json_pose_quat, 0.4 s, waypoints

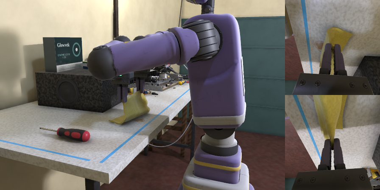R 324 -85 98, 0 0 -100, 100 0 0, 5. L 323 72 96, 0 0 -100, 100 0 0, 5. Camera -61 814 298, 38 -90 -22, -92 -39 0
{"right": {"position": [0.324, -0.085, 0.098], "rotation": [0.001, -0.707, -0.707, -0.001], "gripper": 0.005}, "left": {"position": [0.323, 0.072, 0.096], "rotation": [0.001, -0.706, -0.709, -0.001], "gripper": 0.005}}

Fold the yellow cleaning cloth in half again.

{"right": {"position": [0.327, -0.084, 0.113], "rotation": [-0.001, -0.707, -0.707, 0.000], "gripper": 0.004}, "left": {"position": [0.326, 0.073, 0.112], "rotation": [0.001, -0.709, -0.705, -0.001], "gripper": 0.004}}
